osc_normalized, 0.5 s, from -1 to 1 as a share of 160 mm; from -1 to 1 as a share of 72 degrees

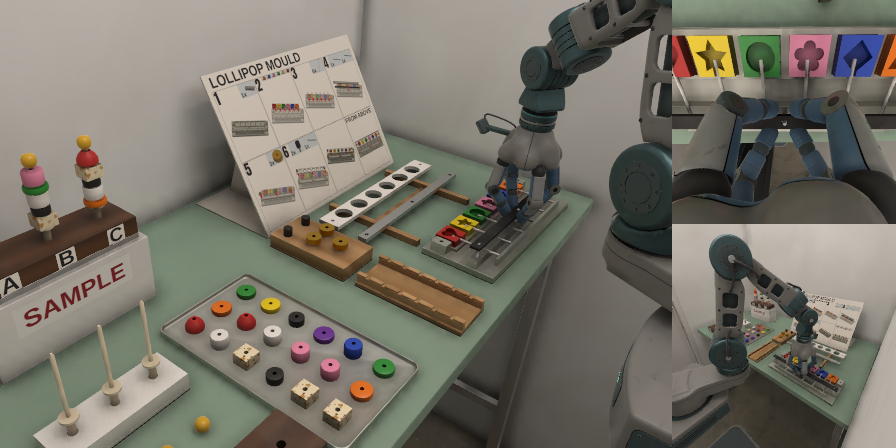R 448 -208 905, -1 1 -100, -72 -70 0, 25, tips 0 -21 158, 21 0 157, 0 23 157, -23 0 157. Base. Camera 143 758 1434, 51 -68 -52, -79 -62 4

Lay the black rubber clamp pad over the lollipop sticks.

[-0.001, 0.000, -0.056, 0.000, 0.000, 0.000, 0.87, 0.000, 0.000, 0.000, 0.000, 0.000, 0.000, 0.000, 0.000, 0.000, 0.000, 0.000, 0.000, 0.000, 0.000, 0.000]
